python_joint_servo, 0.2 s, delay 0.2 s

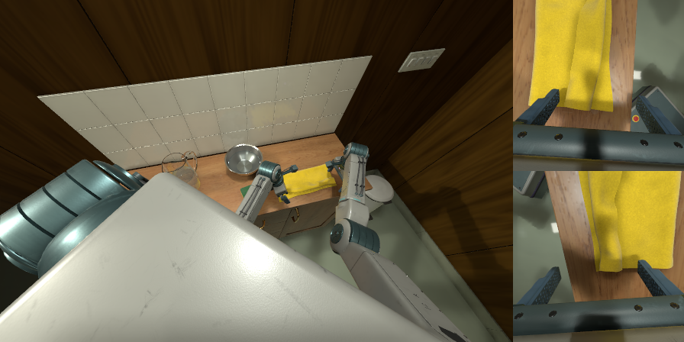R joints 39 -15 49 -12 -89 -124, 694 -68 864, 0 0 -100, 72 70 0, 110. L joints 0 -10 104 7 -88 -47, 506 125 864, 27 -28 -92, -72 -69 0, 110. Torso joints 895. Camera 115 37 1594, 48 29 -83, 52 -85 0
right.servo_j([0.685, -0.261, 0.850, -0.202, -1.545, -2.169])
right.gripper.move(0.110)
left.servo_j([0.005, -0.167, 1.810, 0.122, -1.535, -0.814])
left.gripper.move(0.110)
torso.move(0.895)

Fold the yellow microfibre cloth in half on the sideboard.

right.servo_j([0.713, -0.254, 0.714, -0.193, -1.440, -2.148])
right.gripper.move(0.103)
left.servo_j([0.015, -0.145, 1.715, 0.144, -1.451, -0.819])
